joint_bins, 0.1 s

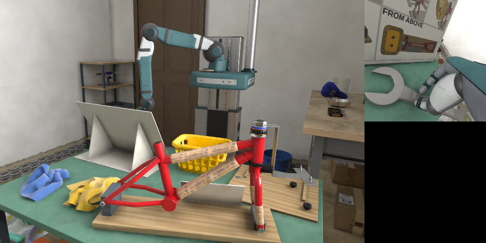R joints 57 70 113 -39 1, 323 -383 759, 1 1 -100, 53 -85 -1, 3, tips 14 32 124, 17 55 124, 6 45 63. Torso joints 757. Base. Camera 1447 429 1234, -89 -38 -26, -40 92 2

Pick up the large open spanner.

129 128 127 130 130 0 128 128 128 128 128 128 128 128 128 128 128 128 128
